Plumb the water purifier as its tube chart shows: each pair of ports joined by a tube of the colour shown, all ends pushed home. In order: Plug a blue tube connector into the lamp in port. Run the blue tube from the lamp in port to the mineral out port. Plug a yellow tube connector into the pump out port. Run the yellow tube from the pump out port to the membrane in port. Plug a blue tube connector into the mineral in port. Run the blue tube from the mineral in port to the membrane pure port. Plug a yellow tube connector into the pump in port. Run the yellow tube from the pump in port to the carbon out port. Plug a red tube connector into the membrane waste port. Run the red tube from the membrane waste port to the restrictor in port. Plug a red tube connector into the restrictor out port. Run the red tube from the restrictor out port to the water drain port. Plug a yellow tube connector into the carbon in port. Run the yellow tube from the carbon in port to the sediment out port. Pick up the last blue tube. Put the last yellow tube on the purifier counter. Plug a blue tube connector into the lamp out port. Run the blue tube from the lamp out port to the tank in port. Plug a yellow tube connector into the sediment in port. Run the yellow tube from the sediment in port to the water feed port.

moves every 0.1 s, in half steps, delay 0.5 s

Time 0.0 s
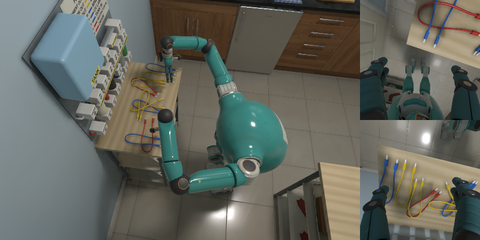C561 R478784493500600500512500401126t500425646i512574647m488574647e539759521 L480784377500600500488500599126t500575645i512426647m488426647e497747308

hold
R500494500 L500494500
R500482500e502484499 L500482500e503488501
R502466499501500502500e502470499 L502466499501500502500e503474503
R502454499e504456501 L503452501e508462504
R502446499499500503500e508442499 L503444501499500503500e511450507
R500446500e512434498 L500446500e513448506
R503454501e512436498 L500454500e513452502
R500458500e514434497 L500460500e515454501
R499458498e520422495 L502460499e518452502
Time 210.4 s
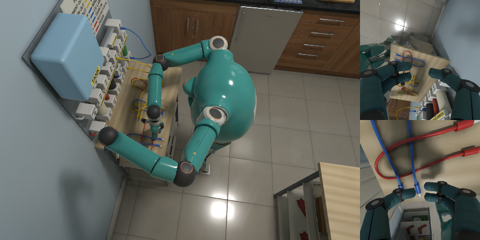C561 R463810394498600494525506597012t500485628i512514629m488514629e471742471 L431749347498598517401499489031t500525629i512477630m488477631e500704307

R497506499
R494510496
R494512496498498501500
R494514496
R495514498
R497514499498498501500
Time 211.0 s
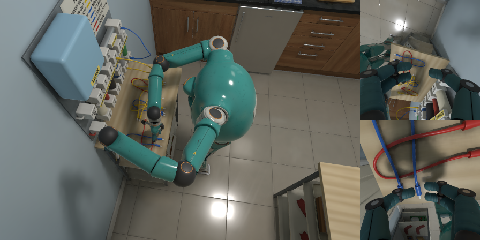C561 R463811393498600493523507597016t500483630i512516631m488516630e471743471 L431748347498598517401499489031t500525629i512477630m488477631e500704307

R497514499
R498514501
R500512500
R500508500
R498504501
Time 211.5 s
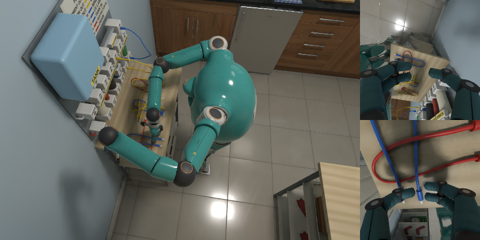C561 R461814392498600492522508597016t500483630i512516631m488516630e471745470 L431748347498598517401499489031t500525629i512477630m488477631e500704307

R496502499
R492500501502502499500
R490500501
R490500501502502499500
R492500501
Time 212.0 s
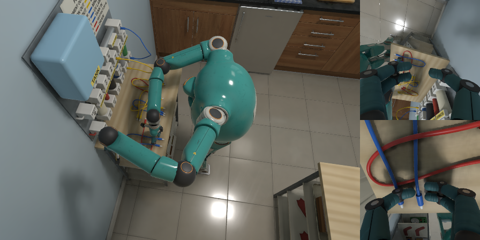C561 R461818392498600492522508597016t500483630i512516631m488516630e471747470 L431748347498598517401499489031t500525629i512477630m488477631e500704307

R491498499500502500500
R493498498
R496500499501502502500
hold
hold
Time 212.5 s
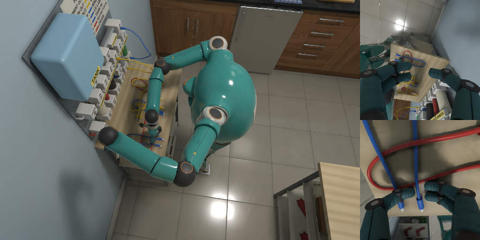C561 R459818393499600493523507597016t500483630i512516631m488516630e472747469 L431748347498598517401499489031t500525629i512477630m488477631e500704307

hold
R500500500504500499500t500501500m500499500
R501500497506502498500m500499500
R502502495508502497500i500499500
R502502495509504497500t500501500
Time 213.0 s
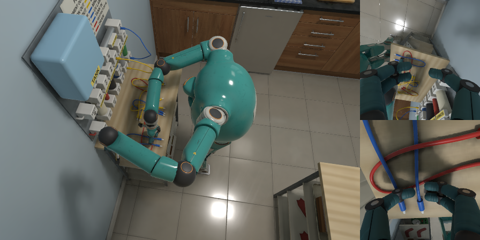C561 R457818393498600493524507597016t500483630i512516631m488516630e472747469 L431748347498598517401499489031t500525629i512477630m488477631e500704307

R503500497508502497500
R504500499504502499500
hold
hold
Rt500504500i500496500m500496500
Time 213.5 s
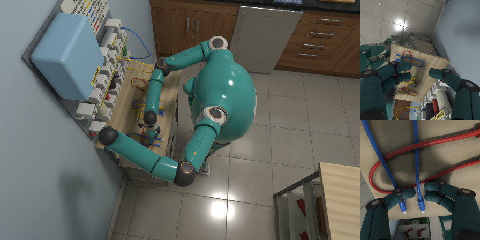C561 R458818392499600498526502597015t500484630i512516631m488515630e473746464 L431748347498598517401499489031t500525629i512477630m488477631e500704307

Rt500505500i500495500m500495500
Ri500495500
Rt500504500i500495500m500495500
Rt500504500i500495500m500495500
Ri500495500m500495500
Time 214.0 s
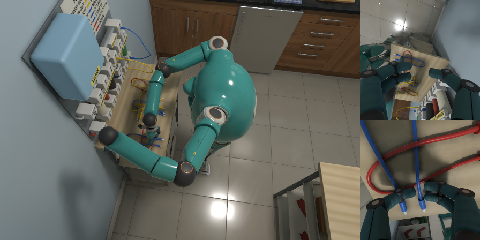C561 R458818392500600501527499596014t500484630i512515631m488515630e474746463 L431749347498598517401499489031t500525629i512477630m488477631e500704307

Rt500504500i500494500m500495500
R499502498t500500499i500499499m500494499
Rm500494499
Rm500493499
Rt500503498i500497498m500498498
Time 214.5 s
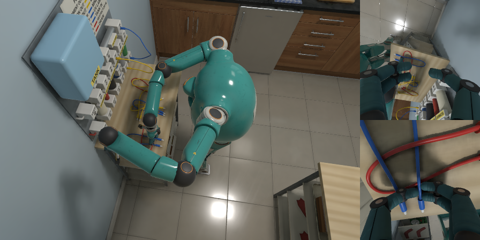C561 R458818392500600501527499596002t500489630i512509631m488509631e474746463 L431748347498598517401499489031t500525629i512477630m488477631e500704307

Rt500506497i500495498m500497497
Rt500508495i500493497m500496496
hold
Rt500507496
hold
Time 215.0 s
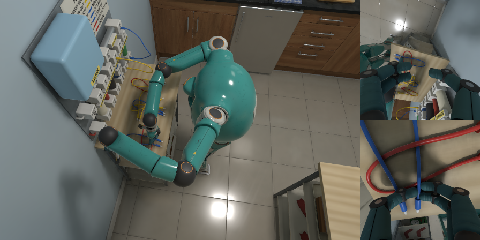C561 R458818392500600501527499596002t500488631i512509631m488505632e474746463 L431749347498598517401499489031t500525629i512477630m488477631e500704307

hold
R500496500
R500492500
R500486500
R501482502
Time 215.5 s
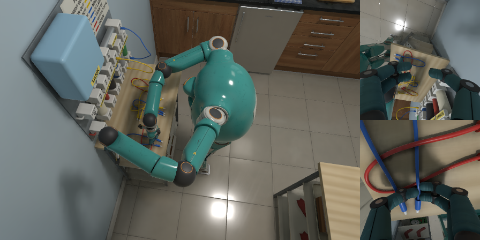C561 R458818392500600501527499596000t500489630i512507631m488505631e474746463 L431748347498598517401499489031t500525629i512477630m488477631e500704307

R501480504
R499478504
R503468514500510500500e490474514
R508458523500520500500
R507456527500524500500
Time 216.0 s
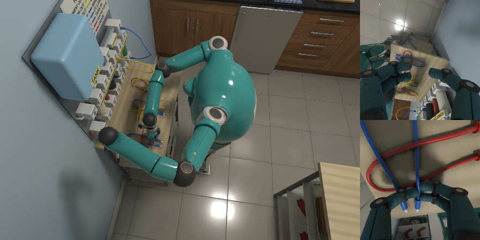C561 R458816392500600501527499596000t500490630i512507631m488506631e473745464 L431748347498598517401499489031t500525629i512477630m488477631e500704307

R506458530500524500500
R506458534500524500500
R506458534500524500500
R506462536500524500500
R507466538500522500500
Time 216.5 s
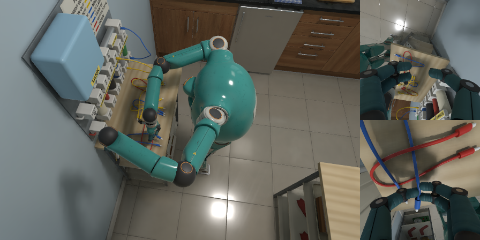C561 R459807395500600501536499593000t500490630i512507631m488506631e471739469 L431748347498598517401499489031t500525629i512477630m488477631e500704307

R505466538501522497500
R505464538501524497500
R505464538500524500500
R506464540500522500500
R505462538502524499500
